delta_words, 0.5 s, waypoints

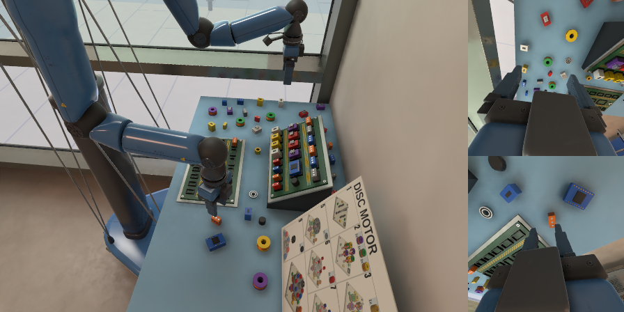R -53 697 476, 0 100 1, -54 1 -84, 36. L 200 554 976, 0 100 0, -10 0 -99, 94. Base. Camera 761, 0 72 70, 100 0 0

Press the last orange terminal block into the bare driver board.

R left 3 down 32 near 15 cw 1 L right 0 B500500500
